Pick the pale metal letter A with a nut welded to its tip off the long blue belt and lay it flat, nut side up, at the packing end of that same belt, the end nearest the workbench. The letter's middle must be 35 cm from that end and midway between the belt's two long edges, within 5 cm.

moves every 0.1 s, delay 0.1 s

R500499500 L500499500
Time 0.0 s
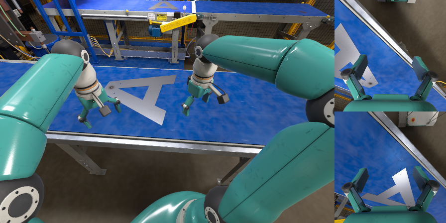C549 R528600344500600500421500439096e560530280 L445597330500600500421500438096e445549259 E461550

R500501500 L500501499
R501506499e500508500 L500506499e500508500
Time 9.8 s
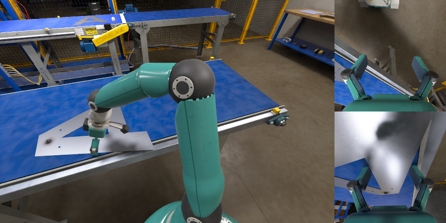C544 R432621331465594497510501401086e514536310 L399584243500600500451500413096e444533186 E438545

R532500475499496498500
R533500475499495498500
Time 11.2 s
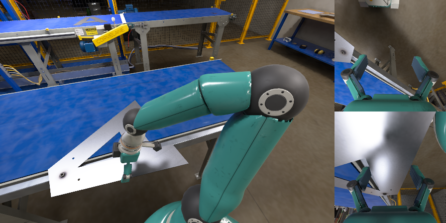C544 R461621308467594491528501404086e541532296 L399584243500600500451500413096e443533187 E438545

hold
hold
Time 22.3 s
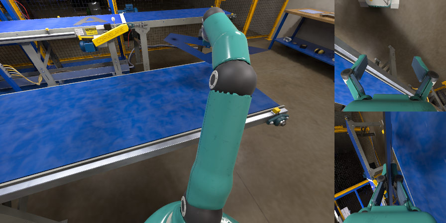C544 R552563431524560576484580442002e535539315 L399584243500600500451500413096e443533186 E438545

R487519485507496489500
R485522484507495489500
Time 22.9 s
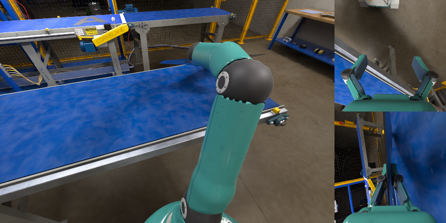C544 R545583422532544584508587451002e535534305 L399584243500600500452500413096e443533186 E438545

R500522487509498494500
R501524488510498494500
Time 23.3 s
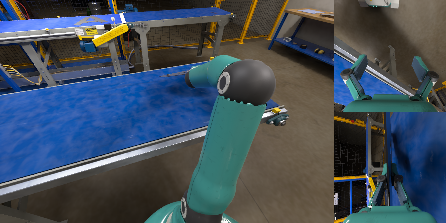C544 R545596417532531589518591462002e535535307 L399584243500600500451500413096e443533186 E438545

R499522490501499497503
R499516492498501499511
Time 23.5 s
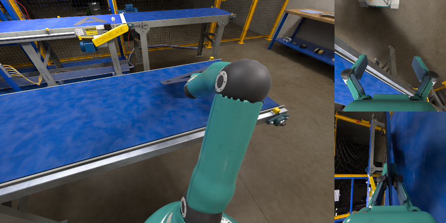C544 R545602415532529590521591463002e535536310 L399584243500600500451500413096e443533186 E438545

R500508494495502501500
R501502496492503503515
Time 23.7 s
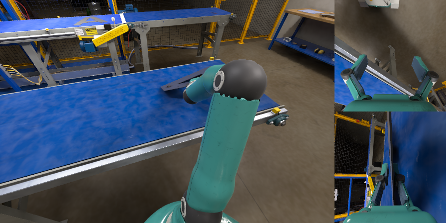C544 R544604414534531589520590461010e535537311 L399584243500600500451500413096e443533186 E438545

R500499497491503503500
R499499498490503503507
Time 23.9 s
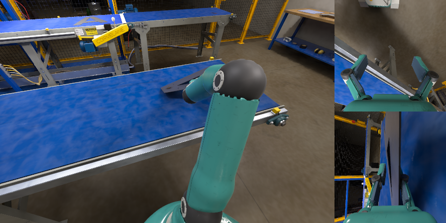C544 R545605414535537586517588455027e535536310 L399584243500600500452500413096e443533186 E438545

R500500497490503503500
R500500497491503504505
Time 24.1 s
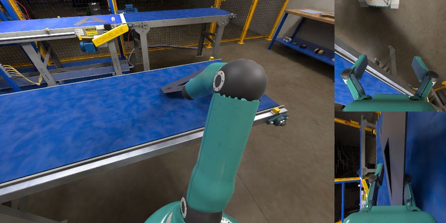C544 R545606414536544583514585449033e535536310 L399584243500600500452500413096e443533187 E438545

R501501498492503504500
R501501498492503504504
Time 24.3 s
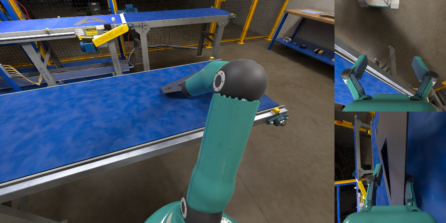C544 R545607413537550578510581443039e535536310 L399584243500600500451500413096e443533187 E438545

R501502498492503504500
R501503498493502505503
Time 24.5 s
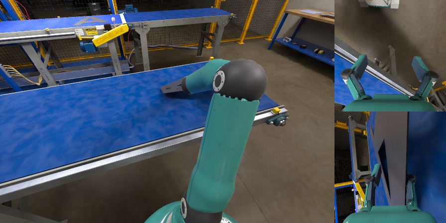C544 R545607413537554576507579439044e535536310 L399584243500600500452500413096e443533187 E438545

R501504498493502505500
R501503497493502505500
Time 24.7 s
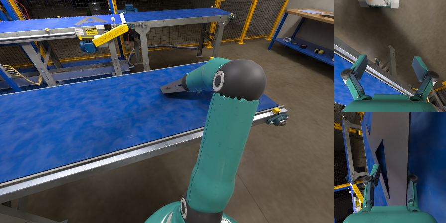C544 R545609413536559572504577436048e535536310 L399584243500600500452500413096e443533187 E438545

R501504497493502505500
R501503496493503505504
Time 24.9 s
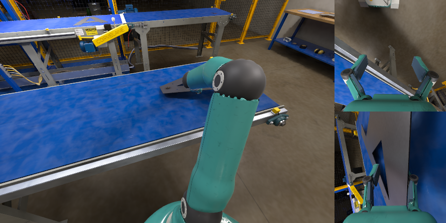C544 R545610412535564568499573432048e535536311 L399584243500600500451500413096e443533187 E438545

R500503494494502505500
R498502490495502506500
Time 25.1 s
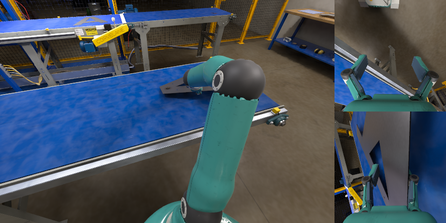C544 R545612411533568565495570429053e535537311 L399584243500600500451500413096e443533186 E438545

R497500487496502506500
R497498485496501506500
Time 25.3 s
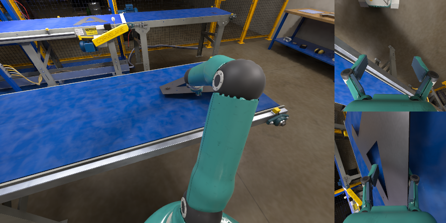C544 R545612410531571563492568428053e535536310 L399584243500600500451500413096e443533186 E438545

R497498483497501506500
R496497481497501505500
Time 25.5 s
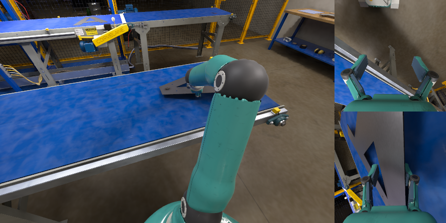C544 R544613407529573562489567426053e536535307 L399584243500600500452500413096e443533186 E438545

R495497481498501503500
R495497481
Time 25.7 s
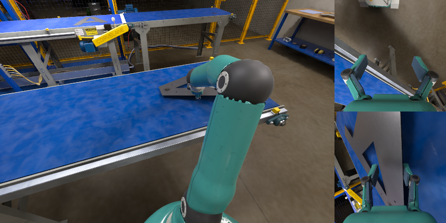C544 R544613403527575560486565425053e536534305 L399584243500600500452500413096e443533187 E438545

R494495479
R494493477499500501505
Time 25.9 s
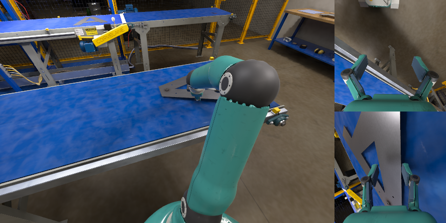C544 R542612398527575561486565426052e536533301 L399584243500600500451500413096e443533187 E438545

R494483480
R495468484499500500529
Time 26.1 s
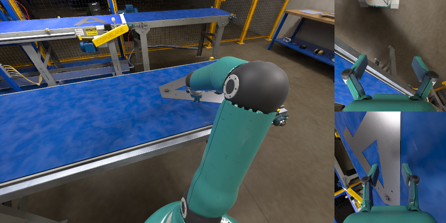C544 R540609394526575560485565425056e537531296 L399584243500600500452500413096e443533187 E438545

R497455490
R499450497500500500530
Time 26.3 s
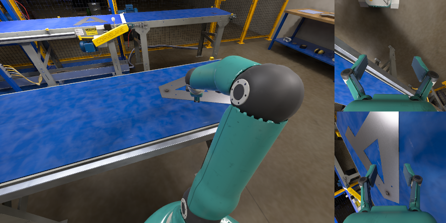C544 R540599391526575560485565425078e538530291 L399584243500600500452500413096e443533187 E438545

R500456501
R501467502
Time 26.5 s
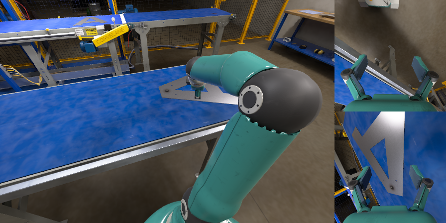C544 R540591391526575560485565425095e539530288 L399584243500600500452500413096e443533187 E438545

R501481501
R501492501
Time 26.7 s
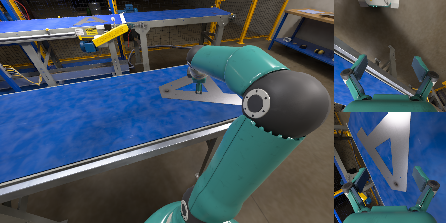C544 R540585392526575560485565425096e539530287 L399584243500600500451500413096e443533187 E438545

hold
hold
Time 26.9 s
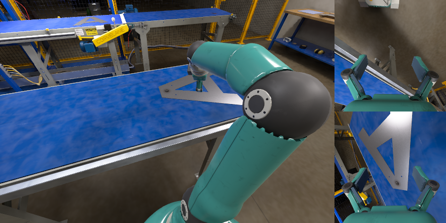C544 R540585392526575560485565425096e539530287 L399584243500600500452500413096e443533187 E438545

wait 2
R500499500
R500501500
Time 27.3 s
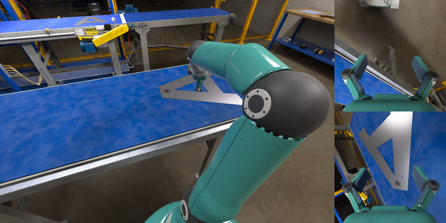C544 R540585392526575560485565425096e539530287 L399584243500600500452500413096e443533187 E438545

R500501500
R500500500
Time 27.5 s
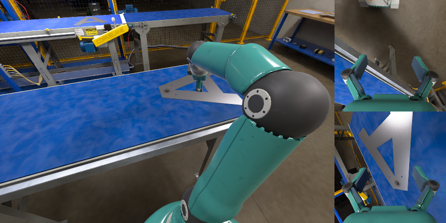C544 R540586392526575560485565425096e539530287 L399584243500600500452500413096e443533187 E438545

hold
hold
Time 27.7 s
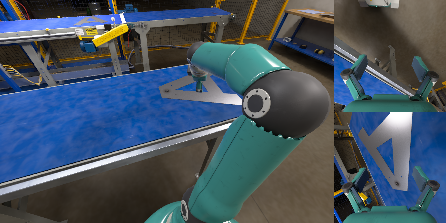C544 R540586392526575560485565425096e539530288 L399584243500600500452500413096e443533187 E438545

hold
hold
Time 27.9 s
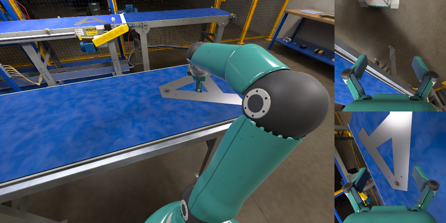C544 R540586392526575560485565425096e539530288 L399584243500600500452500413096e443533187 E438545

hold
hold
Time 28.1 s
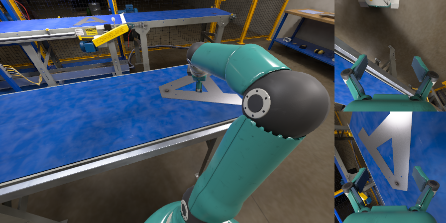C544 R540586392526575560485565425096e539530288 L399584243500600500452500413096e443533187 E438545

hold
hold
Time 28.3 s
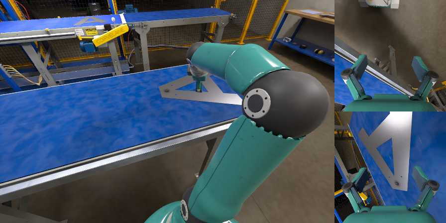C544 R540586392526575560485565425096e539530288 L399584243500600500451500413096e443533187 E438545

done
